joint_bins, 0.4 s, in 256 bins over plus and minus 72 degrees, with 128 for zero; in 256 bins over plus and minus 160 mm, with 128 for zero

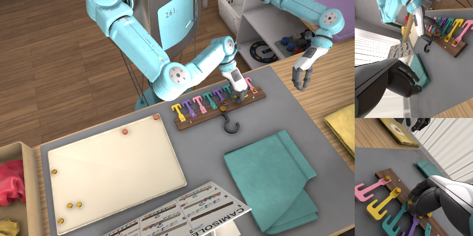R joints 70 10 -102 99 27 -94 115, 439 -12 37, 0 0 -100, 95 -31 0, 16, tips 15 31 125, 24 63 126, 6 62 125. L joints 65 15 -38 50 86 -73 -106, 634 96 147, 44 -26 -86, 34 93 -11, 10, tips 15 -34 124, 21 -59 125, 4 -59 125. Torso joints 320. Base. Camera 651 -587 880, -34 35 -87, 77 63 -5

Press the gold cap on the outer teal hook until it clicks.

129 128 129 129 129 127 128 38 128 130 128 128 126 128 128 127 128 128 128 128 128 128 128 128 28 128 128 128 128 128 128 128 128 128 128 128 128 128
